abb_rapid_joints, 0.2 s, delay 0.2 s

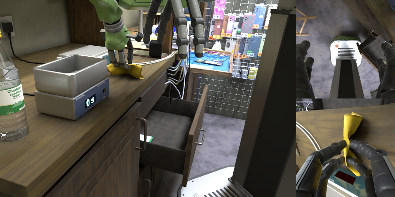R joints 5 2 20 66 104 138 74, 398 -324 803, -36 -36 -86, 61 61 -51, 0, tips 18 -4 148, 18 11 147, -18 7 148, -18 -8 148. L joints -27 -16 58 69 123 144 -120, 430 20 935, 0 0 -100, 0 -100 0, 126, tips 18 74 147, 18 -74 147, -18 -74 147, -18 74 147. Torso joints 787. Camera 693 441 1022, -42 -81 -40, -90 44 5
T_ROB_R: MoveAbsJ [5.1,2.3,20.0,66.4,103.5,138.1,73.8], vmax, fine, tool0;
T_ROB_R: g_MoveTo 0.0;
T_ROB_R: Set_thumb [18.2,-4.0,147.6];
T_ROB_R: Set_index [18.4,11.4,147.1];
T_ROB_R: Set_middle [-18.4,7.4,147.7];
T_ROB_R: Set_ring [-18.4,-7.7,147.6];
T_ROB_L: MoveAbsJ [-27.0,-16.0,57.9,69.2,122.6,144.4,-120.3], vmax, fine, tool0;
T_ROB_L: g_MoveTo 126.1;
T_ROB_L: Set_thumb [18.4,74.0,146.6];
T_ROB_L: Set_index [18.4,-74.1,146.5];
T_ROB_L: Set_middle [-18.4,-74.1,146.5];
T_ROB_L: Set_ring [-18.4,74.1,146.5];
Set_torso [787.3];

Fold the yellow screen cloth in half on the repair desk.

T_ROB_R: MoveAbsJ [0.3,14.1,11.3,55.4,107.4,132.5,85.0], vmax, fine, tool0;
T_ROB_R: Set_thumb [18.4,13.2,138.6];
T_ROB_R: Set_index [18.4,-11.7,136.2];
T_ROB_R: Set_middle [-18.4,-16.3,135.1];
T_ROB_R: Set_ring [-18.4,16.1,135.0];
T_ROB_L: MoveAbsJ [-27.0,-16.1,58.0,69.2,122.6,144.4,-120.4], vmax, fine, tool0;
